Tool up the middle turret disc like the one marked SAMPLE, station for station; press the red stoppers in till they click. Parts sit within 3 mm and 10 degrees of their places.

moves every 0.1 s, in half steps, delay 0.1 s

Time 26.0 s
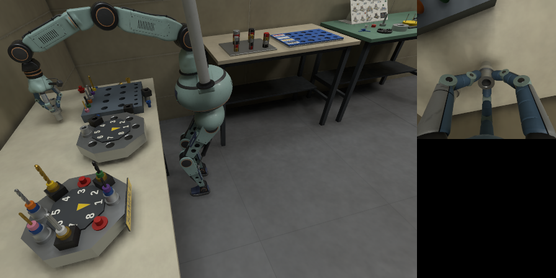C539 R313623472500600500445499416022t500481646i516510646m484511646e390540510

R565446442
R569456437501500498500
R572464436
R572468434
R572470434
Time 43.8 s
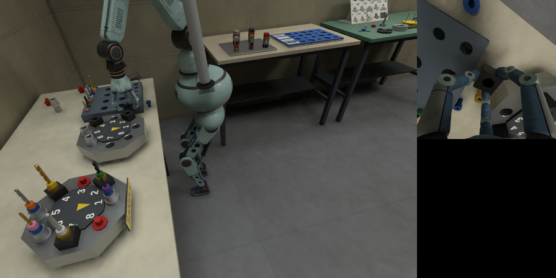C539 R399629473500600500523500403036t500478646i525513646m476513646e430496515

R501474498t500525486i465482478m535482477
R502448496m536482477
R500422485
R502406472
R502408453
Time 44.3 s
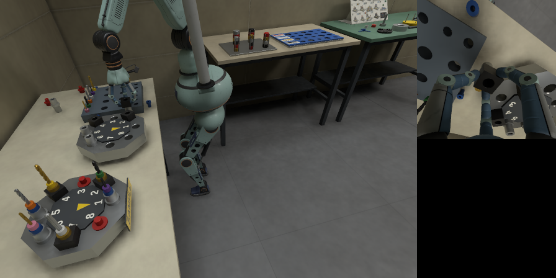C539 R399619472500600499523500403035t500479645i525514646m476513646e434492519

R502422435
R501442417
R504458407
R504474401500498500500t500524487i464482477m536483476
R503484398
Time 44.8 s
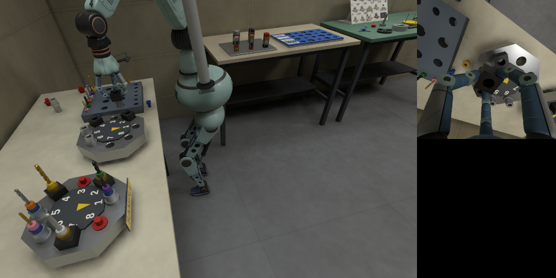C539 R399600450500600500523500403035t500479645i525514646m476513646e438492516

R503492398
R502496400
R502502400
R503508398
R503518402498498499500
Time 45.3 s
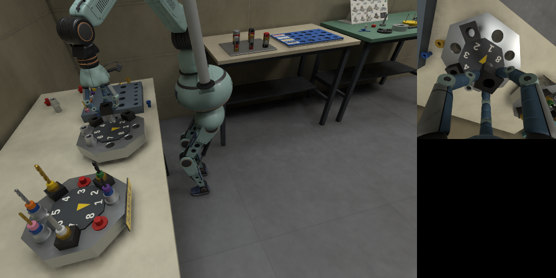C539 R400600423500600501524501403035t500479645i525514646m476513646e435503498

R505528409i463483477m537484476
R503536437
R501536465
R500526487
R499512497
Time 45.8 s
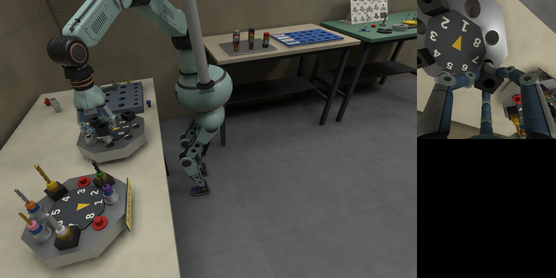C539 R401609405500600501525501403035t500480645i525514646m476513646e433518482

R499504502t500522488i463483477
hold
hold
hold
R501502503496502500500
R500508504494502499500
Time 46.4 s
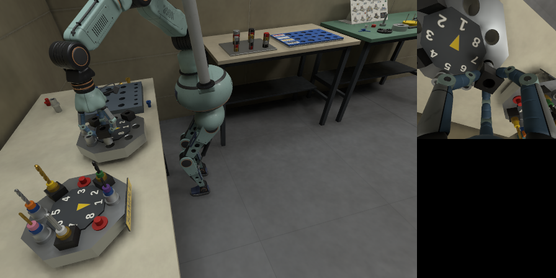C539 R401610405500600500525500403035t500479645i525514646m476513646e432519481

R498514504
R500518500
R501526498i462484476m538484475
R502530501
R499532502
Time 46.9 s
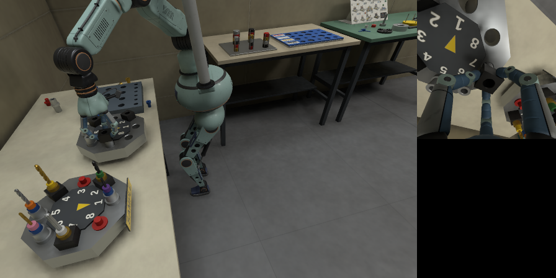C539 R401615405501600497524497403035t500480645i525514646m476513646e432519481

R500532500t500521489
R500518500
R502504501
hold
hold
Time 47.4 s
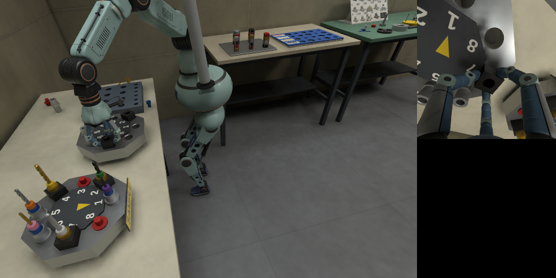C539 R401622405500600497524497403035t500480645i525514646m476513646e431522480

R500500500t500516493i470486484m530486484
Rt500506498i489495496m511495496
Rt500499500i501501500m499500500
Rt500497500i502502500m498502500
Rt500495500i504502500m496503500
R500500500t500486500i508505500m492506500
Rt500487501i508506500
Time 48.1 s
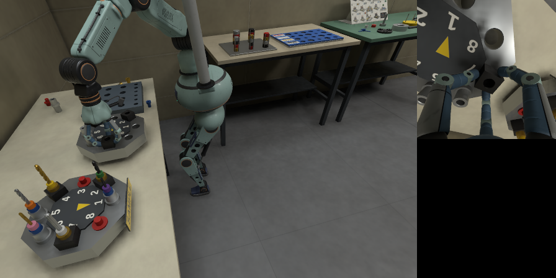C539 R401622405500600497524497403043t500475645i529516646m472515647e431522480

Ri503503500m496503500
Ri499500500m500501500
Rm501499500
R500496500
R499476502
R493454506
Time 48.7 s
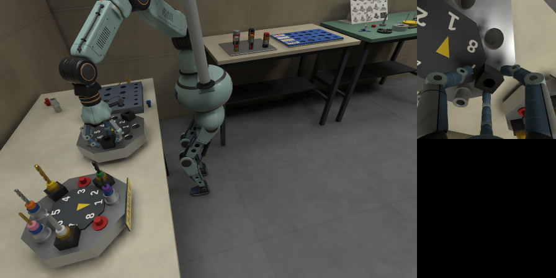C539 R401622405500600497524497403058t500463646i532519646m467519647e431522480

R474442523
R451440543
R434454557
R427472563500502500500
R423486566
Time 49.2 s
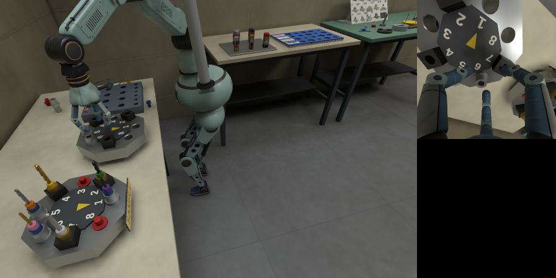C539 R391608414500600497524497403058t500463646i532519646m468518647e428514488

R422494568
R421500569502500501500
R421504569
R422504568501502503500
R422506568
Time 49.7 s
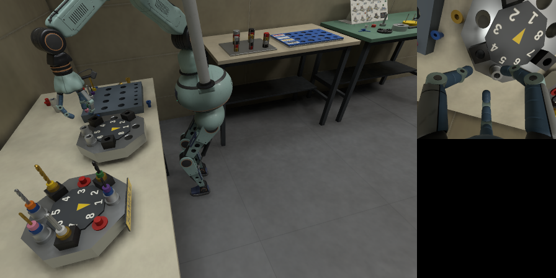C539 R370607432501600497523497403058t500463646i532519646m467518647e420512498

R422506568
R420506567501500503500
R420506569
R421508569504502502500
R422508568
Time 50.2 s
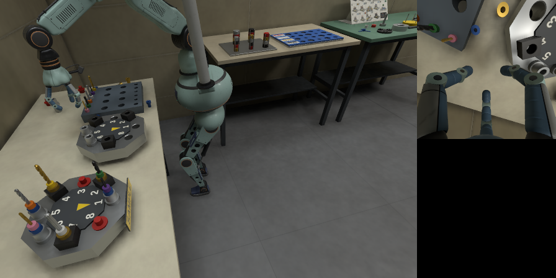C539 R349608451499600497522497403058t500463646i532519646m467518647e411514505

R422506568501500503500
R422506568
R422506568501502503500
R420508569
R422508568
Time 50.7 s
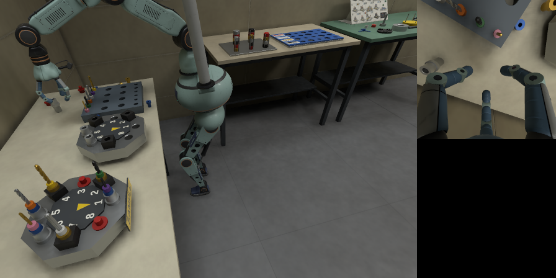C539 R327610470498600498521499402058t500463646i532519646m467518647e401520512

R421510569
R422512568
R423516566501502503500
R427518561
R442524548
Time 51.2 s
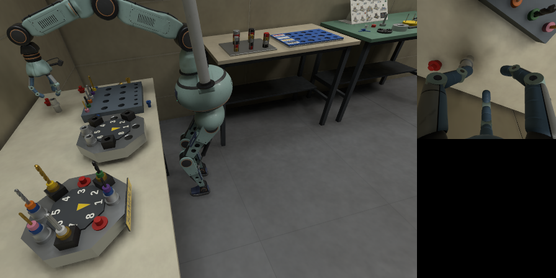C539 R306613488498600499521499402058t500463646i532519646m467518647e388535519

R460528534
R481522518
R496512505
R501506498
hold
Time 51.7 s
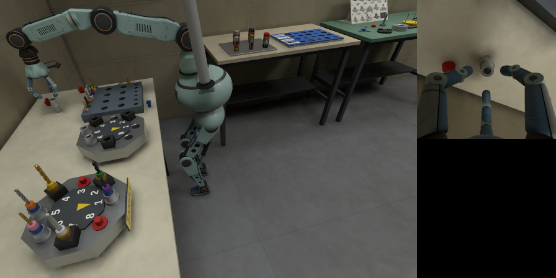C539 R297618496497600499520499402058t500463646i532519646m467518647e382547522

R498500499
hold
hold
R502512501t500504500i496497500m505498500
R503522499
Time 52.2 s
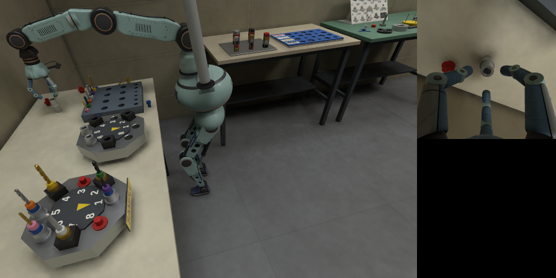C539 R297619496497600499520500402058t500463646i532519646m467518647e382547521

R500530500t500505500i496498500m505498500
R500534500t500504500i496498500m504497500
R500530500i496498499m504497499
R500522500t500511496i485491494m515491494
R500510500t500504499i495497498m506497498
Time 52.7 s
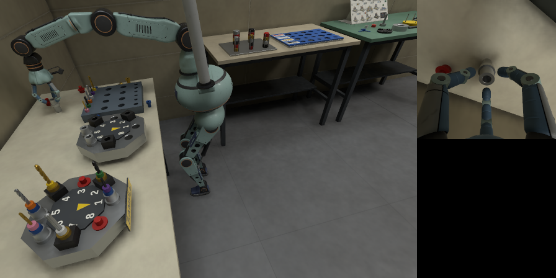C539 R297626496497600499520500402045t500469646i527515646m474515647e382549521

Rt500510497i488493496m513493495
Rt500495502i507504503m493504503
Rt500495502i508505504
R500500500t500499501i501501501m500500501
Rt500514495i482490492m517490492
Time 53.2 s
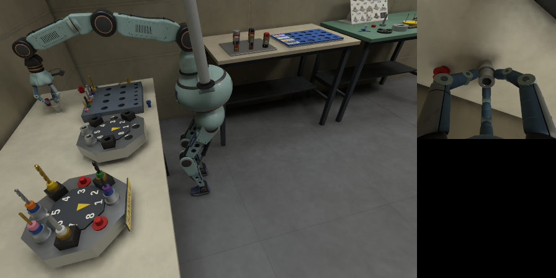C539 R297628496497600499520500402035t500473646i523513646m479512645e382549521

Rt500525489i468482481m531482482
Rt500501502i499499502m497502502
Rt500504499i493496498m506497498
Rt500515493i481488489m519490489
Rt500524486i470482478m530484478
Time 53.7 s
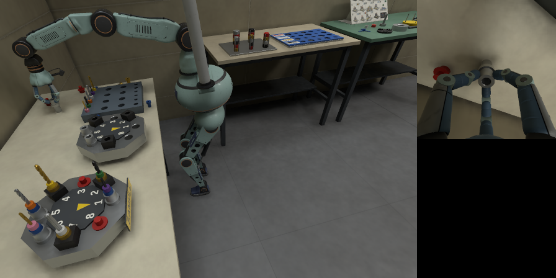C539 R297627496497600499520500402026t500478646i518511646m483509645e382549521

Ri471482478
Rm528485480
Ri472482479
Rm527485480
hold
R500496500
R503474499
R505446498
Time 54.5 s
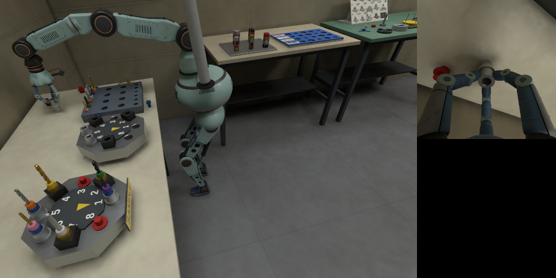C539 R298628496497600499520500402022t500480644i517511645m485508644e382550521

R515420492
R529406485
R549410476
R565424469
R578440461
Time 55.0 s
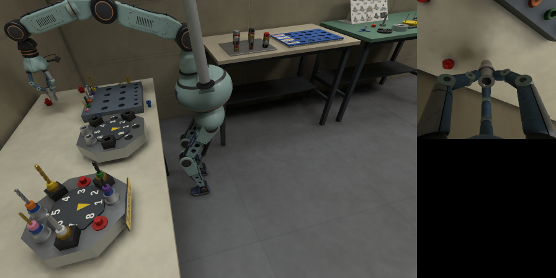C539 R302610494496600499520500402022t500480644i517511645m485508644e388534521

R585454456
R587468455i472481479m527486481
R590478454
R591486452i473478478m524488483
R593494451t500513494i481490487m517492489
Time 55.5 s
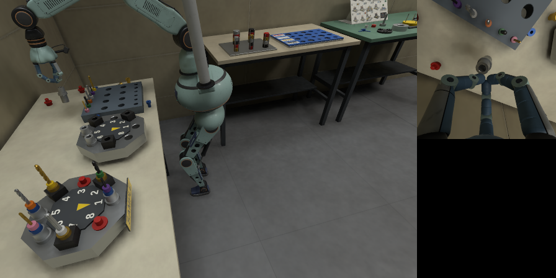C539 R326597481496600499520500402000t500491639i506502639m496501637e405512519

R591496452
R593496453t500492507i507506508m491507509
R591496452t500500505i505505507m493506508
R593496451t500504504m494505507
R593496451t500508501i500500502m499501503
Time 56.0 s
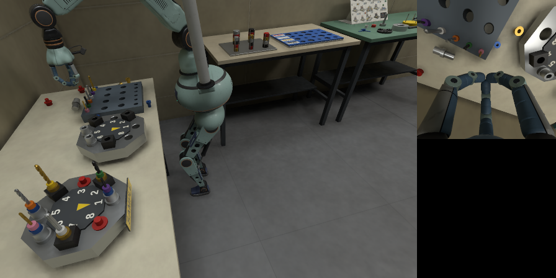C539 R351595468496600499520500402005t500487645i509505644m492504643e419501517

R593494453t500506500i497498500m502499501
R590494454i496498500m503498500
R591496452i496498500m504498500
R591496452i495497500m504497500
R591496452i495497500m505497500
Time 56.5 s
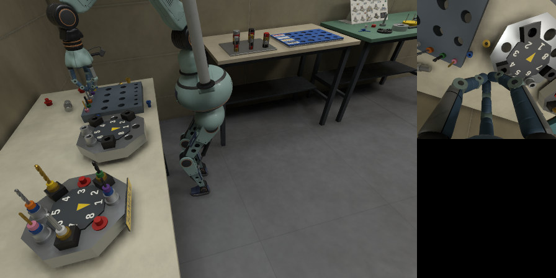C539 R377594454496600499520500402001t500494647i509505647m491505647e431495515

R591500452t500507497i492495495m508495495
R591504452t500518490i479488484m521488484
R588510453t500527481i468482470m532482471
R590516454t500529479i467480468m533481469
R584532457
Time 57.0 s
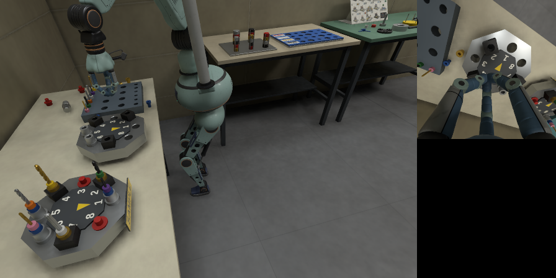C539 R399594442496600499520500402000t500495647i506504647m494504646e439494512

R573544461t500527480i468480469
R548550474
R524548487
R509534495
R503518499
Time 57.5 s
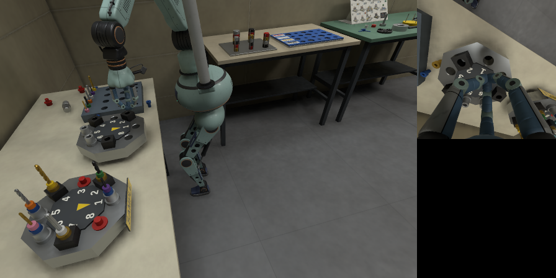C539 R417605432496600499520500402000t500496646i505504646m495505646e442497503

hold
hold
hold
Rt500515486i499498496m500498496
Rt500524480i508503500m492503500
Rt500526478i508503500m492503500
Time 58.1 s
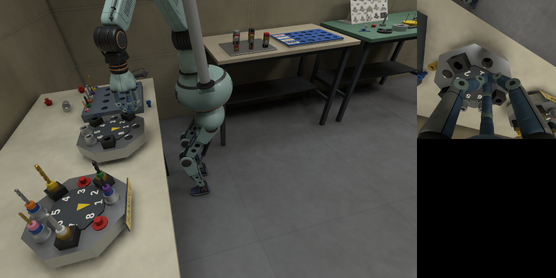C539 R418608432497600499520499402000t500496646i506505646m494505646e442497502

Rt500525477i509502499m491502499
Rt500517476i509503499m491503499
Rt500509482i509505500m491505500
Rt500504484i511506501m488506501
Rt500500494i511506501m489506501
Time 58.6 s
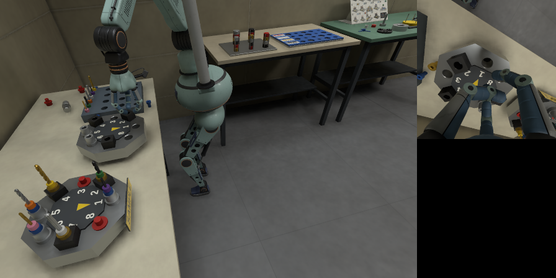C539 R418608432497600499520499402031t500528613i518511645m482511645e442497502

Rt500499498
Rt500499497
hold
Rt500500496
R497500503t500500495
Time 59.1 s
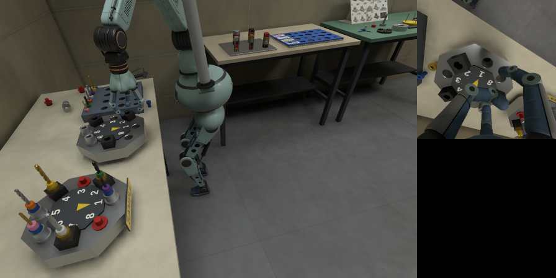C539 R418608432497600499520499402047t500528604i529517646m471517646e442497502

R479492512
R459482527498498499500t500500498
R433484544496496498500
R417494556495496497500t500500501
R409500559493496497500t500500501
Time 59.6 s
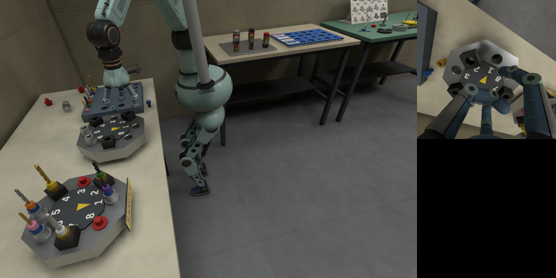C539 R412606436497600498521498402047t500528599i529517646m471517646e439496507

R409504559494494495500t500500501
R409506559492492494500t500500502
R408508561491492496500t500500502
R407510563491494496500
R410510562491494496500
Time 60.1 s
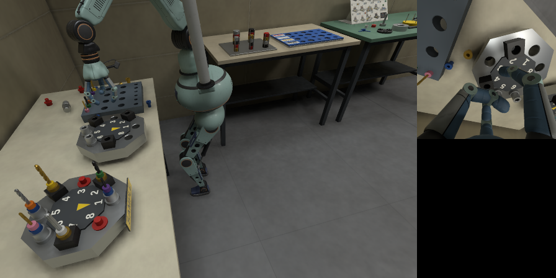C539 R385607454503599489527489404047t500528601i529517646m471517646e430496516

R410510560491492496500
R409510559488492497500
R408510561488492497500
R408508561490492498500
R409510559491492496500
